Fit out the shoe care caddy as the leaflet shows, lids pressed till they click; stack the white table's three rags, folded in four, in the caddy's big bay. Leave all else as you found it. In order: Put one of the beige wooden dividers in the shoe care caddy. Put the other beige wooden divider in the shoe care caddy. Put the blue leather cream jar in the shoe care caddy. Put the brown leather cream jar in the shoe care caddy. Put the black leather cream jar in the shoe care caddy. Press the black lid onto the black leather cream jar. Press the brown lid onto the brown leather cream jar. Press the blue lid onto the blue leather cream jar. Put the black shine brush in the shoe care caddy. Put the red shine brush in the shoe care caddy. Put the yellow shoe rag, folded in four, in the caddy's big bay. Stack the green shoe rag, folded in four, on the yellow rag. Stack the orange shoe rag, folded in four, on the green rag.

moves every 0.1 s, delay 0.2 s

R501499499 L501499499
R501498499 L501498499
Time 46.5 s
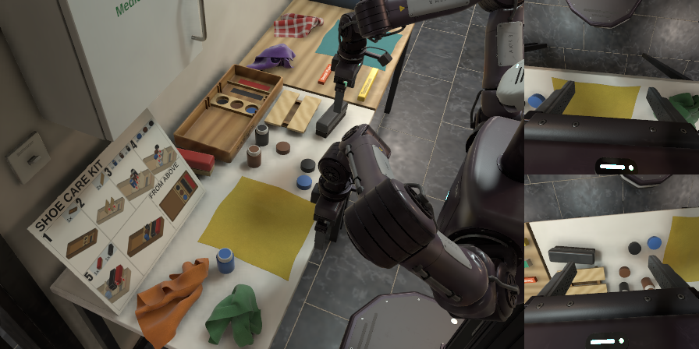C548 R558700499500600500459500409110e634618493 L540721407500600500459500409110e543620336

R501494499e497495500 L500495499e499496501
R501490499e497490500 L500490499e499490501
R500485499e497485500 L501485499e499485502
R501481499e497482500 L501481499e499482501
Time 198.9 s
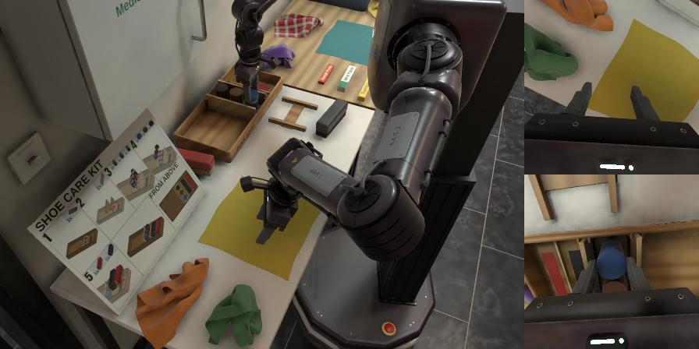C548 R493738551501600500459500409043e547630584 L500726408465594500501500600059e542624342

R501502500
R501502500
R501502500
R501502500
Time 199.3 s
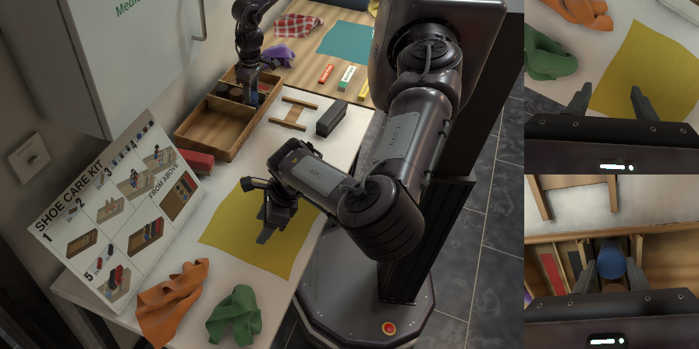C548 R493740551501600500459500409043e546631584 L500726408465594500501500600059e542624342

R501502500
R501503500
R501499500
hold
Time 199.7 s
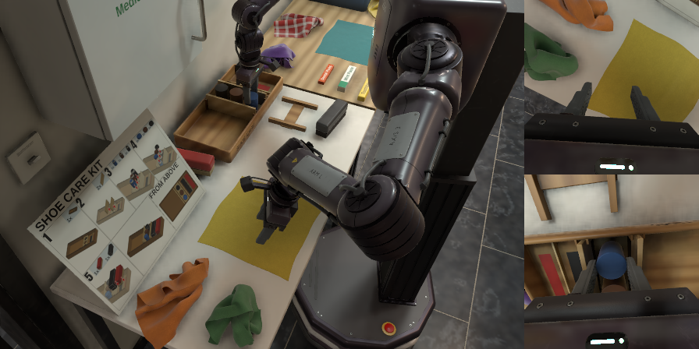C548 R493741551500600500459500409043e546631584 L500726408465594500501500600059e542624342

hold
hold
hold
hold
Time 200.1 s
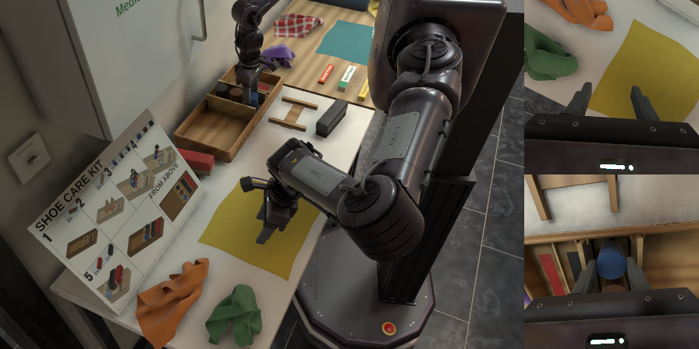C548 R492740551501600500459500409043e546631584 L500726408465594500501500600059e542624342

hold
R501502500
R501505500
R501507500
R502509500
R502509500
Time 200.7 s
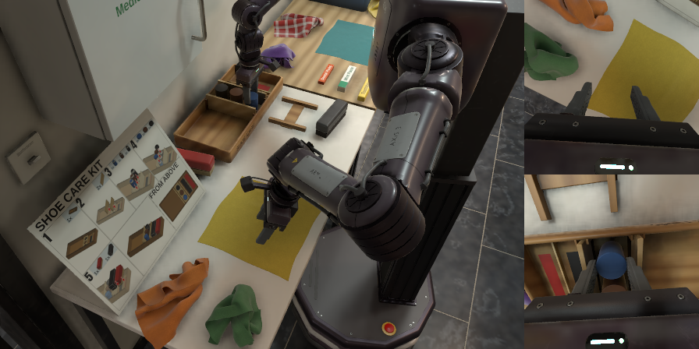C548 R493741551500600500459500409043e546632584 L500726408465594500501500600059e542624342

R502510500
R502511500
hold
hold
hold
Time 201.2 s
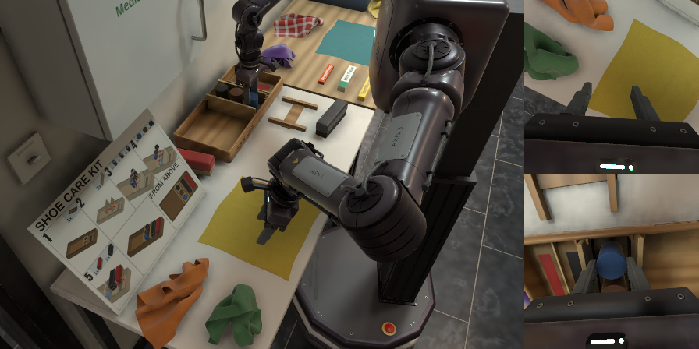C548 R492741551500600500459500409043e546632583 L501726408465594500501500600059e542624342

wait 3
R502508500
R502504500
R502502500
R502500500500500500514
R502499500500500500507
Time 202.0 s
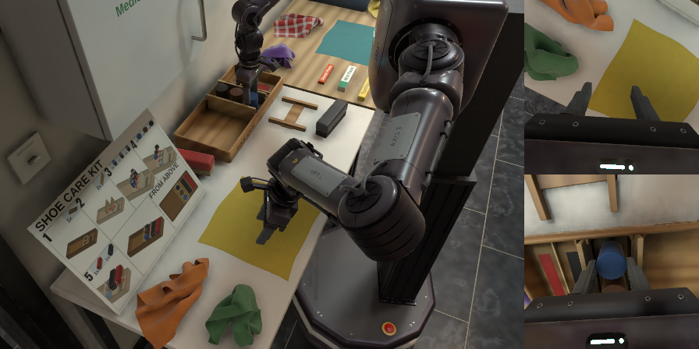C548 R492741551500600500459500409043e546632583 L500726408465594500501500600059e542625342

hold
hold
hold
hold
